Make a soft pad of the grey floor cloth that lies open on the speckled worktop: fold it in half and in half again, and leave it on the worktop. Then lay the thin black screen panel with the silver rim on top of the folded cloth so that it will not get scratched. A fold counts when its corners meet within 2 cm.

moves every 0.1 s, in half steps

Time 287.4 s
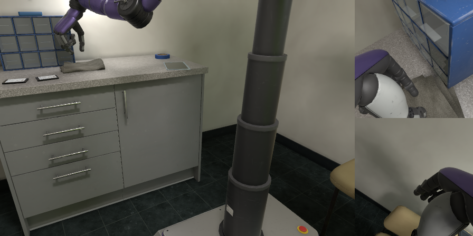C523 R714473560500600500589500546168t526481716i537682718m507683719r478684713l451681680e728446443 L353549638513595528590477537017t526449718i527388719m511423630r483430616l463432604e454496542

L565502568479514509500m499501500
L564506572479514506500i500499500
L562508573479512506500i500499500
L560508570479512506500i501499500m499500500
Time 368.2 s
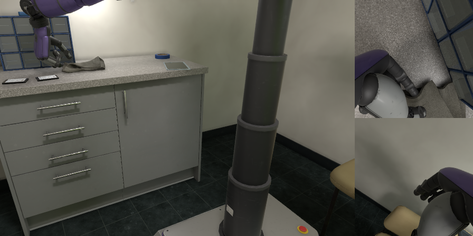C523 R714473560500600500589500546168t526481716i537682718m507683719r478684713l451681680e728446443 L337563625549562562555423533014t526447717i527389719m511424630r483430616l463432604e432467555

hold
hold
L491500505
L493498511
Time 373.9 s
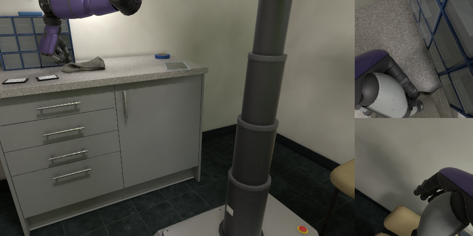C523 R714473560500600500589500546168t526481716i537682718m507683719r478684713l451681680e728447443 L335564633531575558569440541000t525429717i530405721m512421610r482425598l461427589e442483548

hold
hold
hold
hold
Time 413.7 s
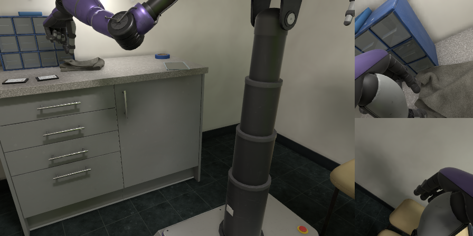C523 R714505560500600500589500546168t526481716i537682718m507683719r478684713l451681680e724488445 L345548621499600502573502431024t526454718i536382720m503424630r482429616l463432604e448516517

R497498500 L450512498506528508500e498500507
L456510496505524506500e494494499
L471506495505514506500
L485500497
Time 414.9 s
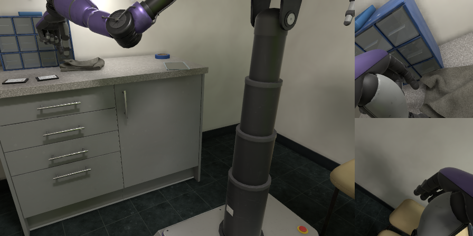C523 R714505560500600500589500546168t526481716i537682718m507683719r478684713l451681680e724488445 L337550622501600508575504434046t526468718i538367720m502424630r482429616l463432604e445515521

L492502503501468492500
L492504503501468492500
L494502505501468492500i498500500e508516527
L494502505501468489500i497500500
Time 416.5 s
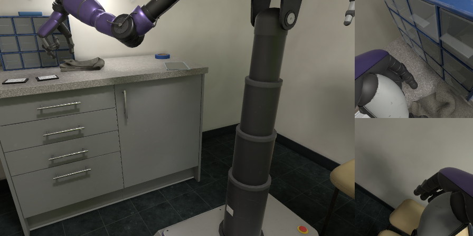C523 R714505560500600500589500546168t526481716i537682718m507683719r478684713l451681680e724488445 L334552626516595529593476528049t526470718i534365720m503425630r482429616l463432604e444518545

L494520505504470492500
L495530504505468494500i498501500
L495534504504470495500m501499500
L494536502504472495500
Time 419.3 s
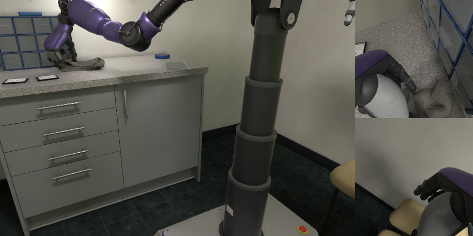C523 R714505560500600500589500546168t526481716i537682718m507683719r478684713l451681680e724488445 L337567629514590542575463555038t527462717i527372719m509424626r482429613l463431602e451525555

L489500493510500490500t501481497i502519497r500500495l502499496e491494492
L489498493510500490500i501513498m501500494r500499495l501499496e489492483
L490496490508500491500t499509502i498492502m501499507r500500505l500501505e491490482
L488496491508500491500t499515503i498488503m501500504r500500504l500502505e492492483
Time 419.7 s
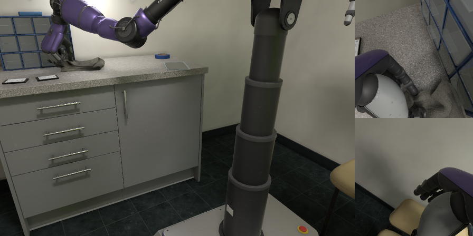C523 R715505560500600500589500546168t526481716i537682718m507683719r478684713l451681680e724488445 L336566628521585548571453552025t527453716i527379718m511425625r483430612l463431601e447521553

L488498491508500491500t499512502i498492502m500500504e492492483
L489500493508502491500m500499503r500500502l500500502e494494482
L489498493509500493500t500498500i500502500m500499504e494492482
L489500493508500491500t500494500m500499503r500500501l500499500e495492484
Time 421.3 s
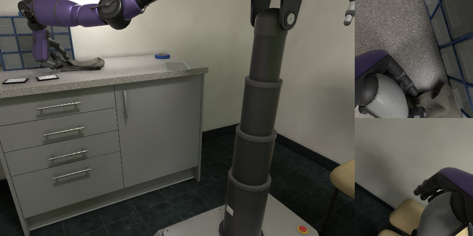C523 R714505560500600500589500546168t526481716i537682718m507683719r478684713l451681680e724488445 L333565625545559567552422534016t527448717i527387719m511424628r483430615l463432603e431498548

L489502496505500494500t500501500i500501500m500500501r500500501l500500501
L492498499t501491498i501509498m500500499r500500498l500500499
L494496499498498501500t501482495i502518495m500500495r500499495l501499496
L497494500t502475493i503525492m500500494r500500495l502499495
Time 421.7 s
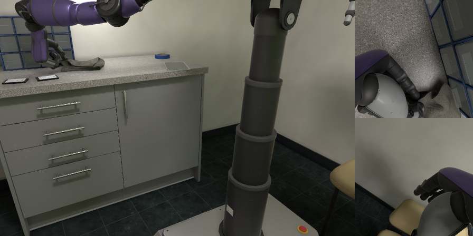C523 R714505560500600500589500546168t526481716i537682718m507683719r478684713l451681680e724488445 L333564625546557568550420533000t528431713i530405714m511424623r483429610l463431600e429496549

L500494500t499511504i498489504m500500505r500500504l501501503e515528473
L501494502i497482506m500501506r500500504l500502505e512522470
L501496502m500500504r500500504l500501503e512520476
L501498502t499506501m499499502r500500502l500500501e512522480
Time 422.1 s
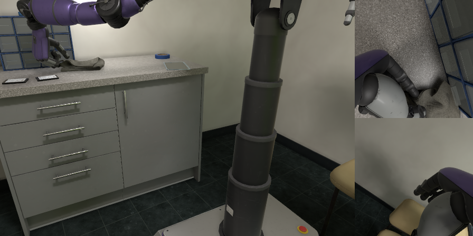C523 R714505560500600500589500546168t526481716i537682718m507683719r478684713l451681680e724488445 L334563626545558568551421534012t527446718i527391719m511424629r483429614l463432603e430497545

L501498502
L500498500
hold
hold
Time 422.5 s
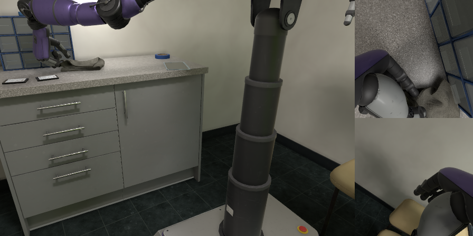C523 R714505560500600500589500546168t526481716i537682718m507683719r478684713l451681680e724488445 L335562626546557568551420533015t526447718i527389720m511424630r483430616l463432604e430498544

hold
L500500500500500500500
L507500499498500504500
L510500500496502505500
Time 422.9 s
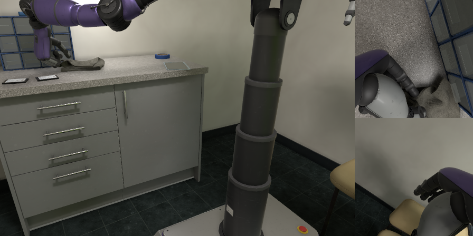C523 R714505560500600500589500546168t526481716i537682718m507683719r478684713l451681680e724488445 L336562626544559567552422534015t526447718i527389720m511423630r483430616l463432604e432500543

L510500500498502504500
L508500501500502503500
L510502500498502501500
L509500498498502501500
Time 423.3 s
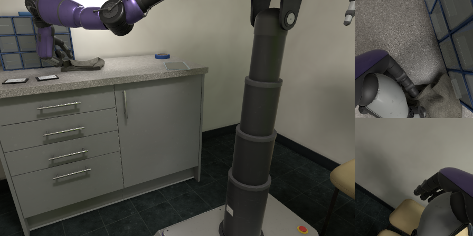C523 R714505560500600500589500546168t526481716i537682718m507683719r478684713l451681680e724488445 L339562626542563566555425536015t526447718i527389720m511423630r483430616l463432604e435504540

L507500499500502503500t500497500i499501500
L506500501500502503500t500494499i500504499m500500498r500500498l501499499
L502502499498502504500t500495500i500504500m500501500r499500500l501500500
L496504498496500505500t500495499i500505499m500500499r500500499
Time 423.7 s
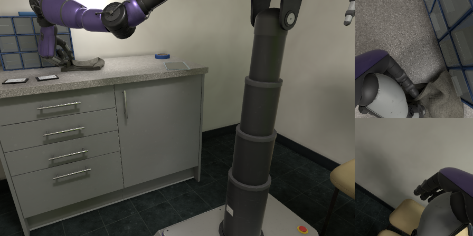C523 R714505560500600500589500546168t526481716i537682718m507683719r478684713l451681680e724488445 L340563626540566564559428537008t526442718i527392720m511424629r483430615l463432604e437507537

L496504498496500505500t501489497i501511497m500500495r500499496l500499497
L497504500496502505500t500499500i500502500m500500501r500500501l500500501
L496504501495502506500t501491498i501509498m500500499r500500499l500500499
L494504499496500505500t502482494i503518494m500500496r500499496l501499496
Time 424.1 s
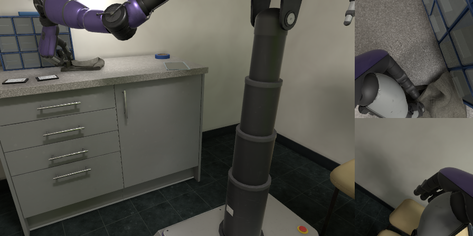C523 R714505560500600500589500546168t526481716i537682718m507683719r478684713l451681680e724488445 L340564626536570561563433540000t527434716i528401718m511424628r483429614l462432603e438509536

L496504498498500504500t503470489i505529488r500500495l502499495
L495504496m500500494r500500495l501499496
L493504498m500500495r500499495l501499496
L493504498i504524491m500500495r500499495l501499496
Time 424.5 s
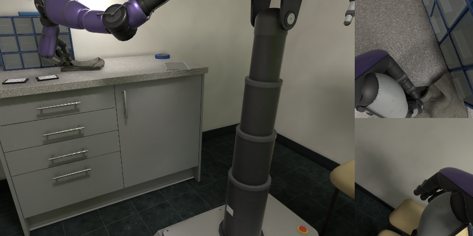C523 R714505560500600500589500546168t526481716i537682718m507683719r478684713l451681680e724488445 L339564625535571561563434540000t528430715i529404716m511423620r483429606l463430596e438509535

L496504498t502476491m500500495r499499495l500499496
L496502498t502475491i504525490m500500495r499499495l500499496
L496502498t502473490m500500495r499499495l500499496
Li505525489m500499495r500498496l500499497
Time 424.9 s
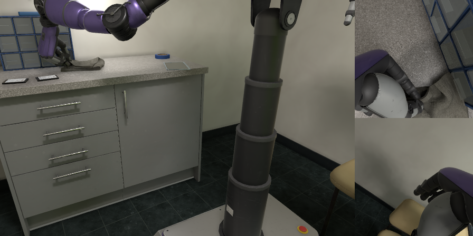C523 R714505560500600500589500546168t526481716i537682718m507683719r478684713l451681680e724488445 L339565625536571561563434540000t527431715i529405717m511423614r483428600l462428591e438509535

Li505526489m500499496l500498498
Lm500498497r499498498
Lt502473490m500499498r499497498
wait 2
Li504527489
hold
Lt502472489
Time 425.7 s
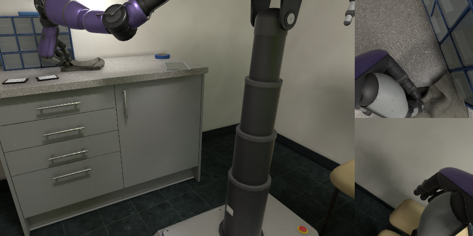C523 R714505560500600500589500546168t526481716i537682718m507683719r478684713l451681680e724488445 L339565625535571561563434540000t529431716i531405718m511421610r482425598l461426589e438509535

Li503527488
hold
L495498496500500497500
L491494492501500494500
L490492487501502492500
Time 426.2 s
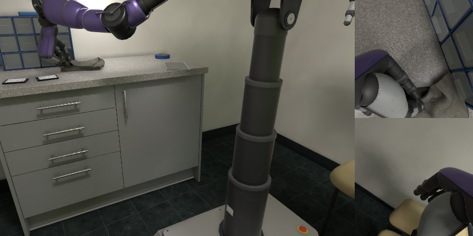C523 R714505560500600500589500546168t526481716i537682718m507683719r478684713l451681680e724488445 L339564624538570561562432540000t528431716i530405718m511421610r482425598l461426589e437508536

L489492486501502492500
L489490486502502493500
L492492483501500494500
L494496482499500496500
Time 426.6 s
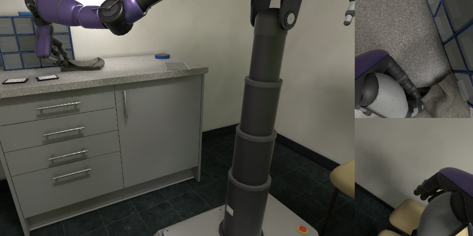C523 R714505560500600500589500546168t526481716i537682718m507683719r478684713l451681680e724488445 L338562621542566562558428538000t528431716i530405718m511421610r482425598l461426589e434503537

L495498484
L497500482
L497500482
L498500481
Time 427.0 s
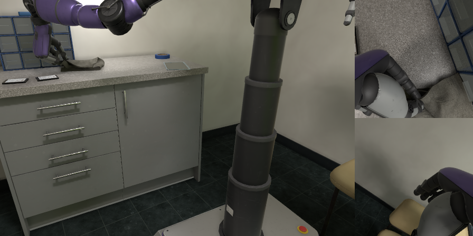C523 R714505560500600500589500546168t526481716i537682718m507683719r478684713l451681680e724488445 L338562618542567561558428539000t528431716i530405718m511421610r482425598l461426589e434503535

L497500482
L498502484
L498500484
L498500481
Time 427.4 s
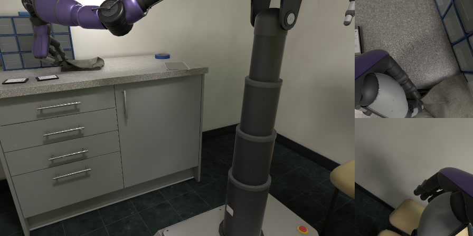C523 R714505560500600500589500546168t526481716i537682718m507683719r478684713l451681680e724488445 L338562614542567561558428539000t528431716i530405718m511421610r482425598l461426589e435504532

L498500481
L497500487
hold
hold
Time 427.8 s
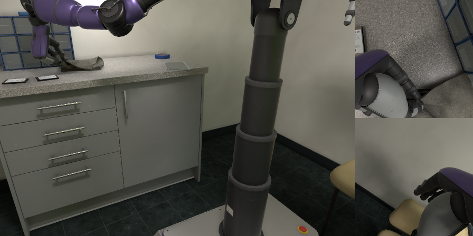C523 R714505560500600500589500546168t526481716i537682718m507683719r478684713l451681680e724488445 L339562612542567561558428538000t528431716i530405718m511421610r482425598l461426589e436504530

hold
L496500498
hold
L496500498
hold
L496500498
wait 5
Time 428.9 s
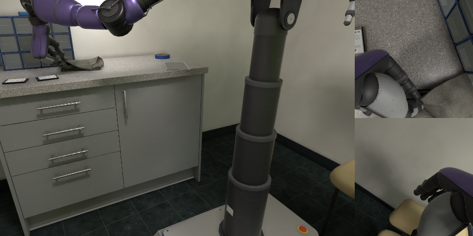C523 R714505560500600500589500546168t526481716i537682718m507683719r478684713l451681680e724488445 L339561611542567561558428538000t528431716i530405718m511421610r482425598l461426589e436504530

hold
L493504498502500496500
L489508496505500494500
L488510494507500492500
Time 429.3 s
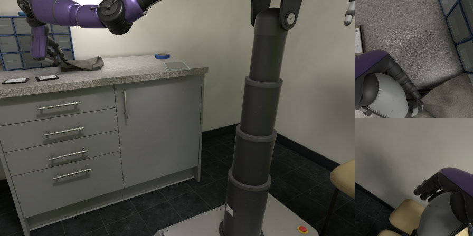C523 R714505560500600500589500546168t526481716i537682718m507683719r478684713l451681680e724488445 L338562611545563563555425536000t528431716i530405718m511421610r482425598l461426589e435502532

L488512494504500492500
L488510494502500493500
L488506494502498496500i504527489
L489502499498498501500t501480493i502519493m500501503r500501503l501501502
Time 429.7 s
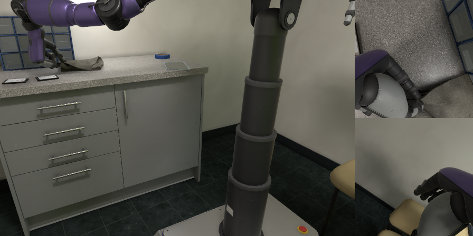C523 R714505560500600500589500546168t526481716i537682718m507683719r478684713l451681680e724488445 L337564611548559565551421534000t529431716i531405718m511421610r482425598l461426589e432498535

L490500500495500506500t499496499i499504499m500501508r500501507l502505506
L494496502495500509500t498507501i497493501m500505514r501506512l501503509
L498496501495498509500t499508502i498491502m499502515r500503513l501503511
L501496502496500508500t499508502i498492502r500502509l501501508
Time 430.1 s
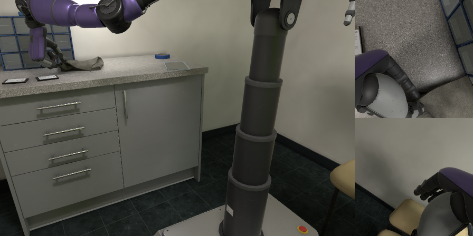C523 R714505560500600500589500546168t526481716i537682718m507683719r478684713l451681680e724488445 L337563611544565562556426538001t527438717i528397719m511425626r483430612l462431601e434501533

L500494503496502505500t499507501i498493501m500498506r500500504l501502505
L498496501496500505500t499504500i499497500m500499503r500500502l501500502
L500496503496500505500t500502500l500500501
L502496503496502505500t500503500i499497500
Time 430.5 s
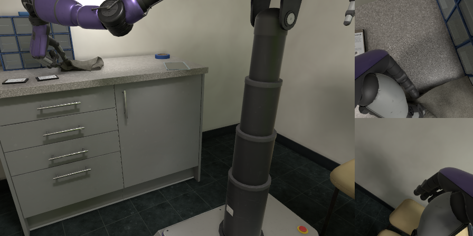C523 R714505560500600500589500546168t526481716i537682718m507683719r478684713l451681680e724488445 L337562611540569560560431540008t526443718i527394720m511424630r483430615l463432604e436504530

L500494503496502505500i500497500
L492492499492506509500t500503500
L482488496487512513500i500498500
L483480498485516514500e498496494
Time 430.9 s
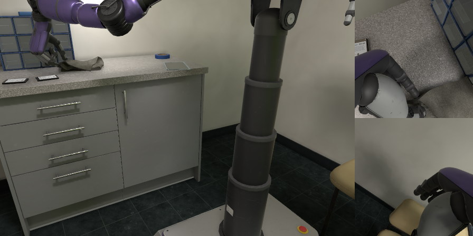C523 R714505560500600500589500546168t526481716i537682718m507683719r478684713l451681680e724488445 L335560611537578551569440542013t526446718i527391720m511423630r483430615l462432604e436503529

L491474502485516514500
L498466504484520515500
L501458507482524516500
L506458511484526515500e502498496
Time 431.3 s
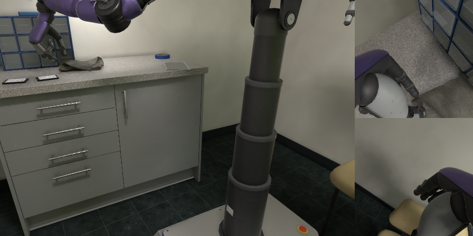C523 R714505560500600500589500546168t526481716i537682718m507683719r478684713l451681680e724488445 L335553611533588534582456536013t526446718i527391720m511423630r483430615l462432604e434500527

L508462514485528514500e508512507
L515474519489528511500e508516504
L519484521492528509500e511520504
L521490524496530508500e518530507
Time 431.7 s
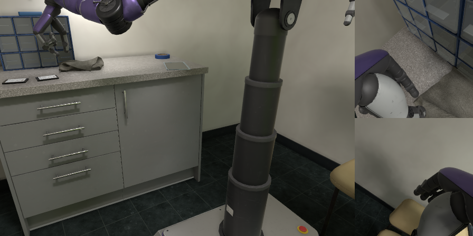C523 R714505560500600500589500546168t526481716i537682718m507683719r478684713l451681680e724488445 L339547614529594519592468521013t526446718i527391720m511423630r483430615l462432604e435502529

L524492527496532508500m499500500e518528504
L526494528496532508500e518530507
L529494528496532508500i500499500e520534510
L529494528496532508500e515526503
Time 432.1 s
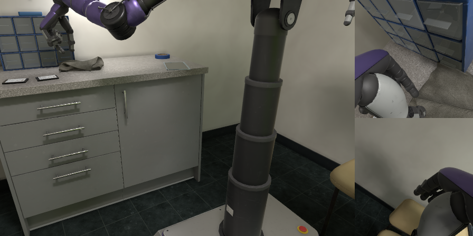C523 R714505560500600500589500546168t526481716i537682718m507683719r478684713l451681680e724488445 L345545620524597508597476498013t526446718i528391720m510423631r483430615l462432604e438507530

L528494529496532508500i500499500e512516496
L529496528496534508500i500498500m499501499e514522505
L529494528498534507500i501498500e519530515
L528494529498532507500e516522511
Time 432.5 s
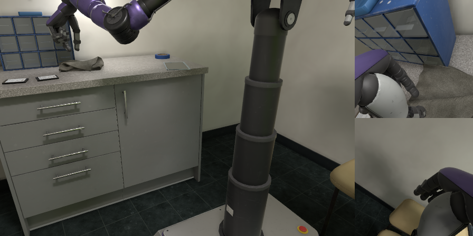C523 R714505560500600500589500546168t526481716i537682718m507683719r478684713l451681680e724488445 L352544625517599499595484473013t526446718i529391719m510423630r483430615l462432604e441512530

L526494533498532507500m499500500e508512504
L524498537498534504500i500499500e509518515
L523502543501534502500i501499500m498500500e514526532
L521504550503534500500e510520530
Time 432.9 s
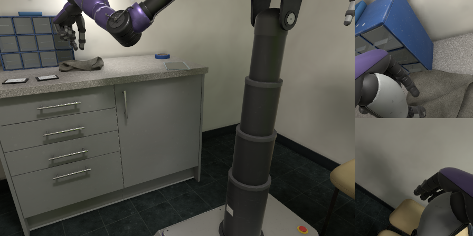C523 R714505560500600500589500546168t526481716i537682718m507683719r478684713l451681680e724488445 L357544634511599493585487449013t526446718i530391719m508423631r483430615l462432604e443515533

L519506551504534502500i501499501
L516504551506532501500i501499501
L516502551506532501500i501499500m499501499
L518504552506534501500i501499500
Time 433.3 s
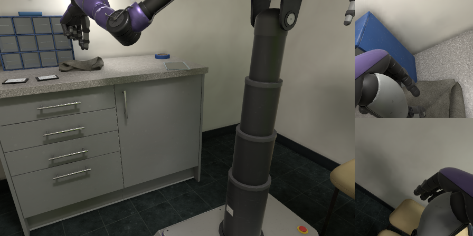C523 R714505560500600500589500546168t526481716i537682718m507683719r478684713l451681680e724488445 L361544646508599492568489428013t526446718i532391720m507423630r483430615l462432604e442514537

L519506551504534502500i501499500m498500500
L518504549507532502500
L517502548507530502500i501499500
L514504537506524501500
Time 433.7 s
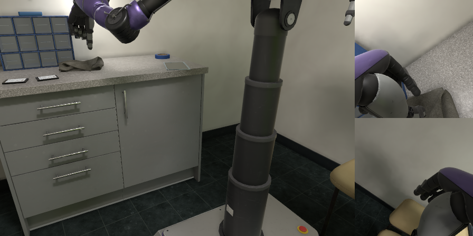C523 R714505560500600500589500546168t526481716i537682718m507683719r478684713l451681680e724488445 L366545657504600492548491413013t526446718i534391720m506423631r483430615l462432604e440512541

L509504528506518501500i501499500m499501500
L503502513m498501499
hold
Li500499500
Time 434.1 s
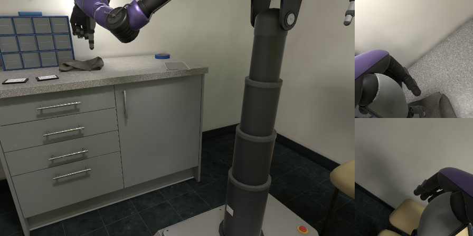C523 R714505560500600500589500546168t526481716i537682718m507683719r478684713l451681680e724488445 L367546660503600494543493410013t526446718i535391720m505424630r483430615l462432604e439512543

L496500498502500499500i501499500m498500500
hold
hold
hold
L499500498
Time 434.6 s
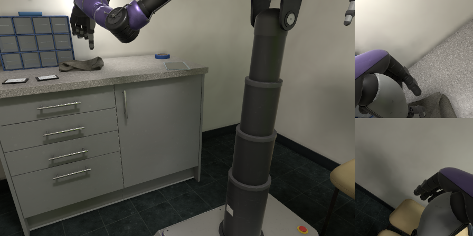C523 R714505560500600500589500546168t526481716i537682718m507683719r478684713l451681680e724488445 L367546660503600494543493410013t526446718i536391719m503424630r483429615l462432604e439512543

L500500500
hold
hold
L499500498
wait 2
L504508512492502503500t501510500i499489500
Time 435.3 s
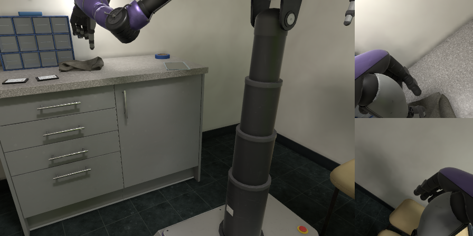C523 R714505560500600500589500546168t526481716i537682718m507683719r478684713l451681680e724488445 L367546660503600494543493410013t526446718i536391719m503424630r483429615l462432604e440512542

L512516526484506505500t500515500i498484500
L517524538478508507500
L514528537475510507500
L509532531475508504500
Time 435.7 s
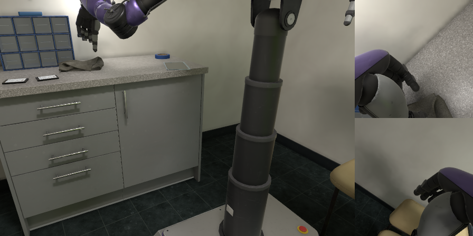C523 R714505560500600500589500546168t526481716i537682718m507683719r478684713l451681680e724488445 L370550665499598481539483410034t526460718i536375720m503424630r483430615l462432604e436507551

L502534526478506502500
L498536520480506500500
L498534517484506499500
L499526511493504501500
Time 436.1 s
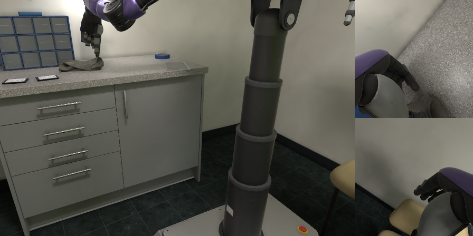C523 R714505560500600500589500546168t526481716i537682718m507683719r478684713l451681680e724488445 L371558669499592462534464413035t526461718i536375720m503424630r483430615l462432604e433500564

L498518504500502503500
L497516500502500503500
L496516498501500502500
L497518500i497500500m501500500
